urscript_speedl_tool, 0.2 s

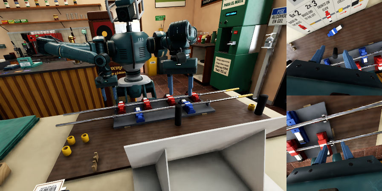R -209 312 661, 0 100 0, -98 0 -17, 43. L 126 211 457, 4 99 -10, -91 7 41, 58. Base. Camera 438, -3 43 90, 100 7 0

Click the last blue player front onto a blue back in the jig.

speedl(in_tool([0.000, 0.000, 0.000, 0.00, 0.00, 0.00]), a=5) # right
rq_move(155) # right
speedl(in_tool([0.058, -0.005, 0.082, 0.11, 0.13, -1.45]), a=5) # left
rq_move(120) # left
set_base([0.000, 0.000, 0.00])
